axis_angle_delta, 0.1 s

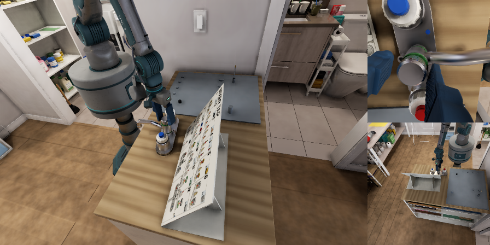R 421 -251 100, 0 0 -100, -94 34 0, 48. Base. Camera 694 -761 615, -23 68 -70, 97 24 -8

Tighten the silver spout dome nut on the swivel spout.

position: -0.1 -0.3 0.1; rotation: 0.01 0.01 1.00 9.1
base: 0.0 0.0 0.0
